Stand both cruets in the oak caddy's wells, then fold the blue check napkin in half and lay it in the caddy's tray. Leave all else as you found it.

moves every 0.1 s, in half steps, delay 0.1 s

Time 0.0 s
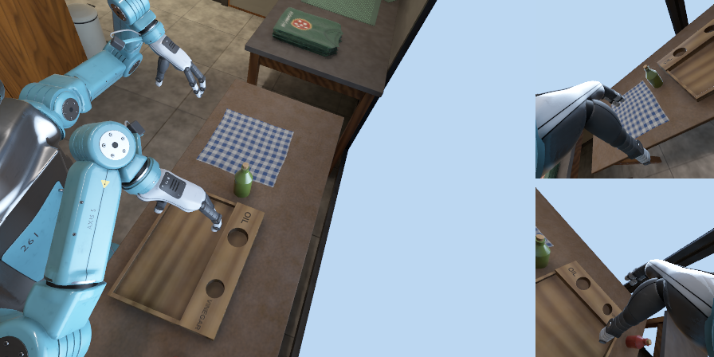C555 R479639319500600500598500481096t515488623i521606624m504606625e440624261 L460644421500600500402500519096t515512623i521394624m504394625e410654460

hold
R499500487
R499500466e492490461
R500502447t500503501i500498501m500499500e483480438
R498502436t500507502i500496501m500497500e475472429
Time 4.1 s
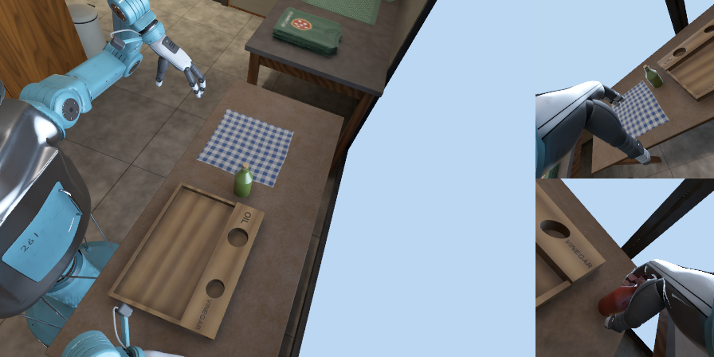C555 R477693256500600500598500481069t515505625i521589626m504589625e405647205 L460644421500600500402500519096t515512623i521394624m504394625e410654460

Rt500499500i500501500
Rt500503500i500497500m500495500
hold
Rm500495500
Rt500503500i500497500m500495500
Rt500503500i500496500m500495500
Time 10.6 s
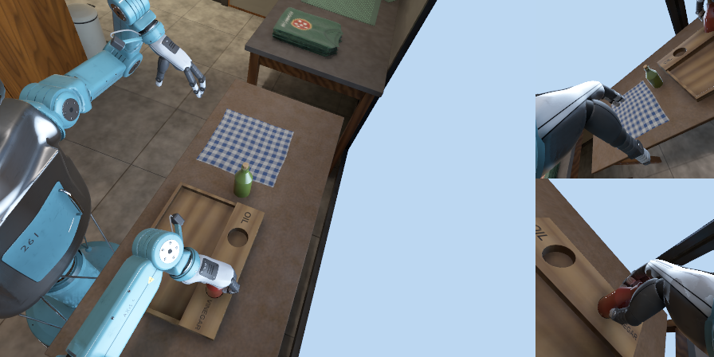C555 R496684299500600500598500481037t515520624i521571626m504571625e436641239 L460644421500600500402500519096t515512623i521394624m504394625e410654460

R500512500
R500512500
R500510500
R500510500
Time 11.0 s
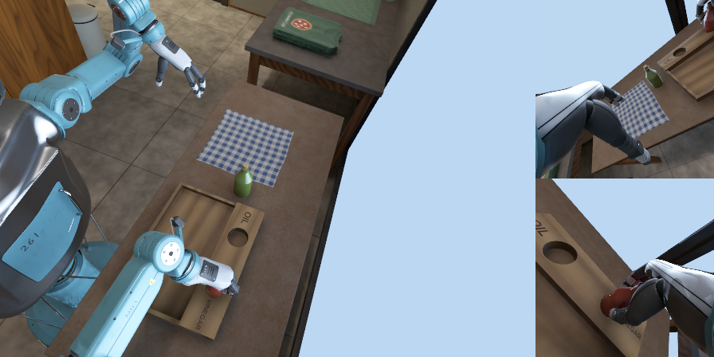C555 R496687299500600500598500481037t515520624i521571626m504571625e436643239 L460644421500600500402500519096t515512623i521394624m504394625e410654460

R498508501
R498506501
R500502500
hold
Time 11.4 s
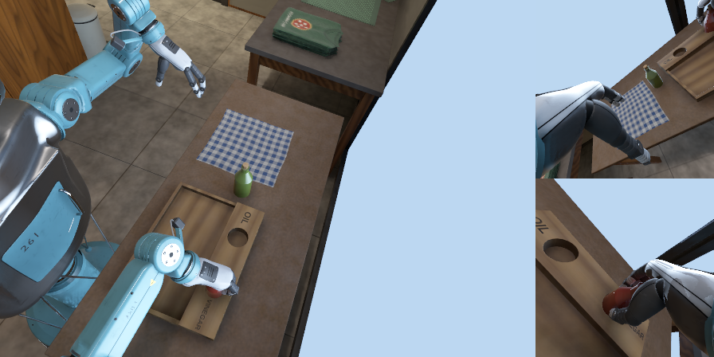C555 R495689299500600500598500481037t515520624i521571626m504571625e436644239 L460644421500600500402500519096t515512623i521394624m504394625e410654460

hold
Rt500520496
R500500500t500509499i500493499m500497500
Rt501500500i500501500m500501500
Rt501499500
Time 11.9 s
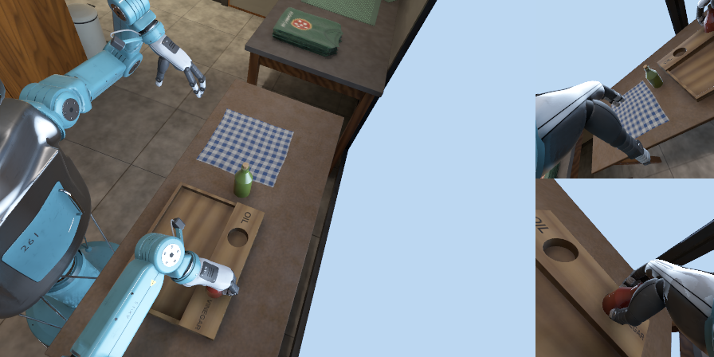C555 R496689299500600500598500481038t515519624i521571626m504571625e436644239 L460644421500600500402500519096t515512623i521394624m504394625e410654460

Rt500499500i500502500m500502500
Rt500498500i500502500m500502500
Rt500497500i500503500m500503500
Rt500492500i500509500m500509500
Rt500488500i500514500m500514500
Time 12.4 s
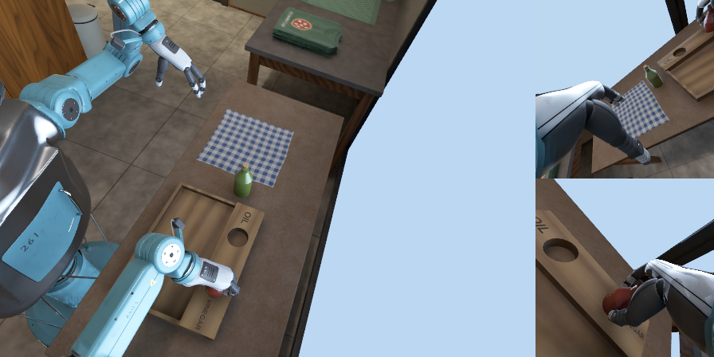C555 R496689299500600500598500481045t515516624i521575626m504575625e436644239 L460644421500600500402500519096t515512623i521394624m504394625e410654460

Rt500487500i500515500m500515500
hold
hold
Rm500502500
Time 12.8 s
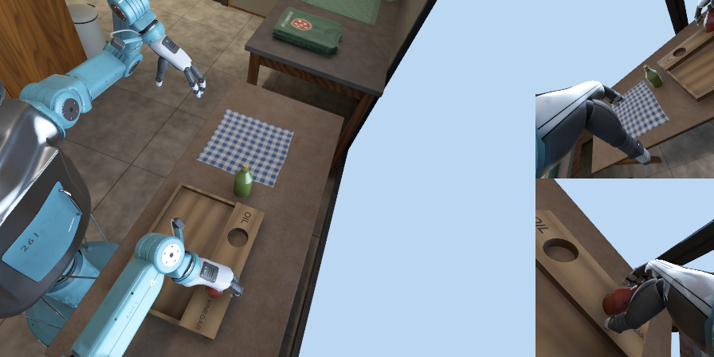C555 R496689299500600500598500481074t515503625i521591626m504590625e436644239 L460644421500600500402500519096t515512623i521394624m504394625e410654460

R500490500
R500472500e500478500
R500456500
R500446500
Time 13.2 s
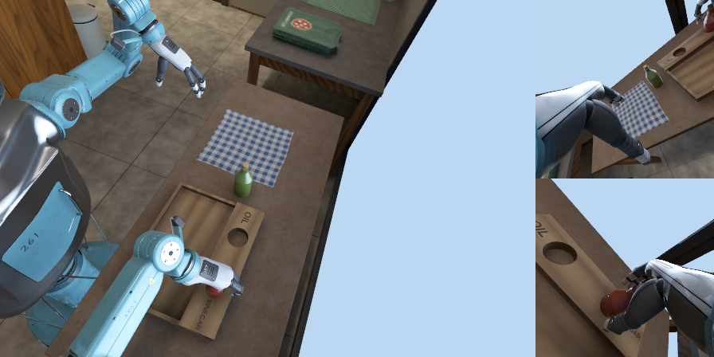C555 R496685299500600500598500481076t515501624i521592626m504592625e436642239 L460644421500600500402500519096t515512623i521394624m504394625e410654460

R500442500
R500438500i500501500
R498436497t500502500m500499500
R494436485t500507500i500497500m500498500
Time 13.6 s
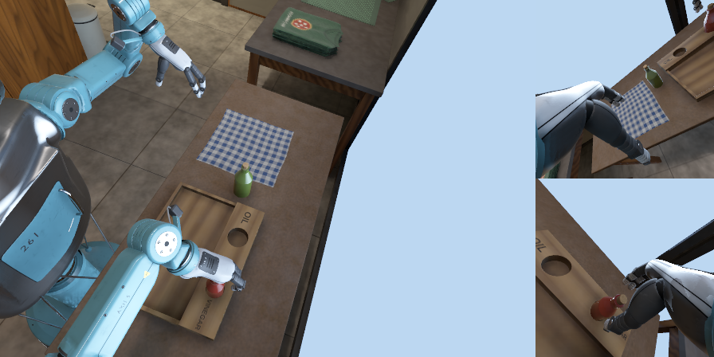C555 R495673299500600500598500481076t515501624i521592626m504592625e436636239 L460644421500600500402500519096t515512623i521394624m504394625e410654460

R489440469t500501500i500501500m501500500e485466478
R486448455t500506500i500497500m500497500
R484458447t500501500i500499500
R483470445i500497500m500497500
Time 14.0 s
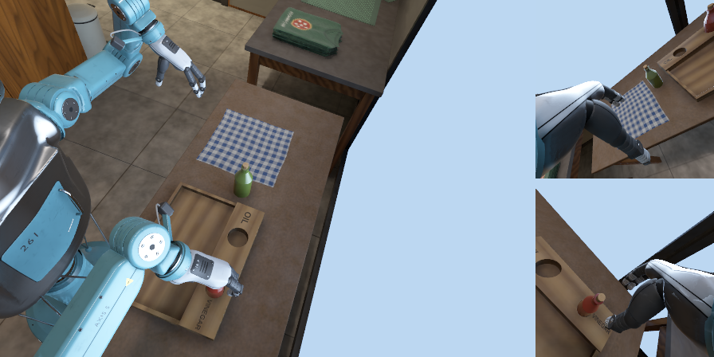C555 R493660291500600500598500481069t515506625i521591626m504590625e434629235 L459644421500600500402500519096t515512623i521394624m504394625e410654460

R483478445t500501500i500497500m500498500
R484484447m500498500
R485488449i500497500m500498500
R485494453t500503500i500500499
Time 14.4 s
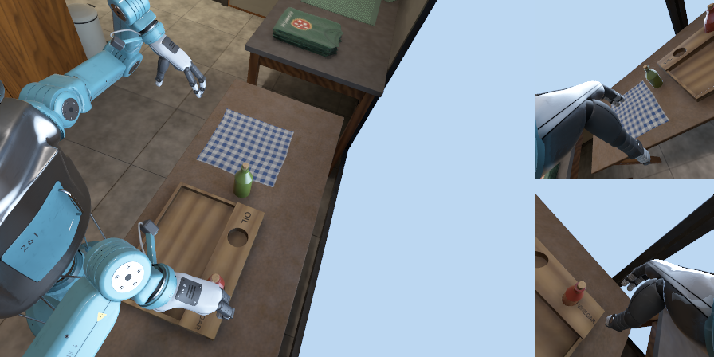C555 R489656280500600500598500481065t515507625i521587626m504587625e428628226 L460644421500600500402500519096t515512623i521394624m504394625e410654460

R491498468t500509500i500496500m500497500
R497498486t500501500i500500499m500499500
Rt500498500i500499500
Rm500501500
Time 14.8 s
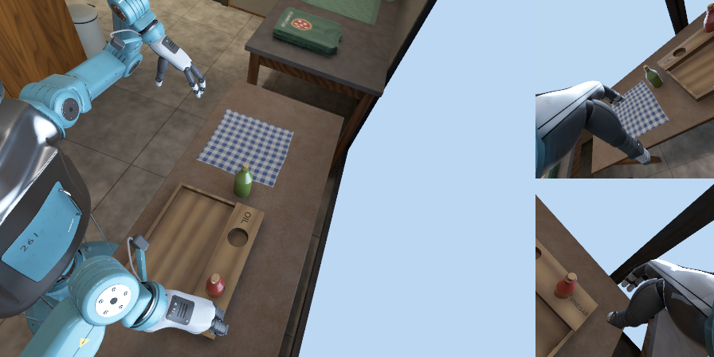C555 R488655274500600500598500481058t515512625i521585625m504585625e424629221 L460644421500600500402500519096t515512623i521394624m504394625e410654460

hold
L509500492500502500500
L524502482500506500500m500501500
L534502471500508500500i500501500
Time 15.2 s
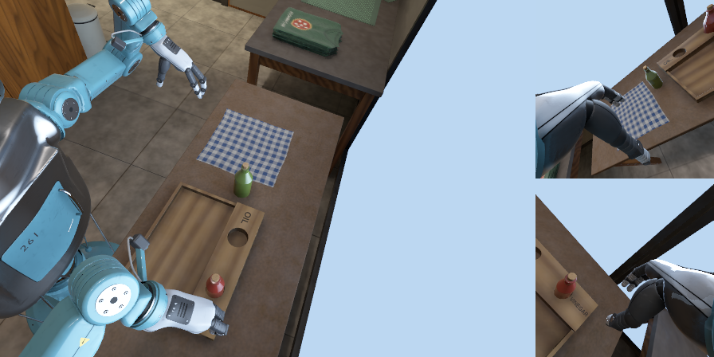C555 R487655274500600500598500481062t515508625i521585625m504585625e424629221 L461644420500600500402500520096t515512623i521394624m504394625e410653460

L542502464500510500500
L547502462500510500500t500496501i500502501m500502500
L550504458499512498500t500499500i500500501m500501500
L553506456499514498500t500499500
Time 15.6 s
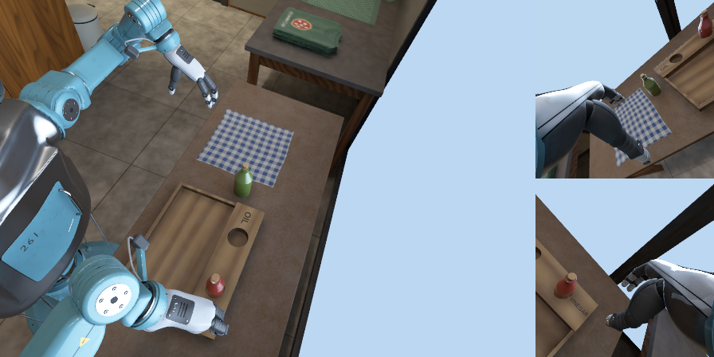C555 R488655274500600500598500481062t515508625i521585625m504586625e424629221 L470645412499600501404499528096t515510624i521396625m504395625e410644461

L555508455499514498500t500499500i500502500m500502500
L555508455499514498500t500500501i500501500m500501500
L557510454497514499500t500499501m500501500
L557512454497516499500i500497499
